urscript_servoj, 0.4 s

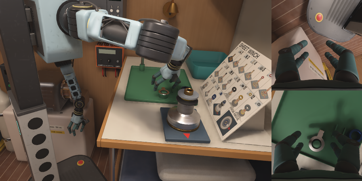R joints 91 81 -110 112 -75 52 -140, 436 -278 943, 15 44 -88, 94 -33 0, 80, tips 19 -48 131, 19 48 131, -19 48 131, -19 -48 132. L joints 16 4 -111 15 -95 25 -128, 159 202 463, -20 2 -98, -90 -40 17, 46, tips 19 31 131, 19 -31 131, -19 -31 131, -19 31 131. Torso joints 754. Base. Camera -208 -857 1358, 56 68 -47, 79 -61 5
servoj([1.5886, 1.4135, -1.9191, 1.9476, -1.3092, 0.9079, -2.4368]) # right
rq_move(73) # right
set_thumb([0.019, -0.048, 0.131]) # right
set_index([0.019, 0.048, 0.131]) # right
set_middle([-0.019, 0.048, 0.131]) # right
set_ring([-0.019, -0.048, 0.132]) # right
servoj([0.2809, 0.0632, -1.9445, 0.2650, -1.6608, 0.4324, -2.2322]) # left
rq_move(149) # left
set_thumb([0.019, 0.031, 0.131]) # left
set_index([0.019, -0.031, 0.131]) # left
set_middle([-0.019, -0.031, 0.131]) # left
set_ring([-0.019, 0.031, 0.131]) # left
set_torso([0.754])
set_base([0.000, 0.000, 0.0000])

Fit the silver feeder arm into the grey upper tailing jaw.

servoj([1.5532, 1.3963, -1.9333, 1.9246, -1.3127, 0.8648, -2.4583]) # right
rq_move(114) # right
set_thumb([0.019, -0.039, 0.131]) # right
set_index([0.019, 0.039, 0.131]) # right
set_middle([-0.019, 0.041, 0.131]) # right
set_ring([-0.019, -0.038, 0.131]) # right
set_index([0.019, -0.031, 0.132]) # left
set_middle([-0.019, -0.031, 0.132]) # left
set_ring([-0.019, 0.032, 0.132]) # left
set_base([0.000, 0.000, -0.0004])
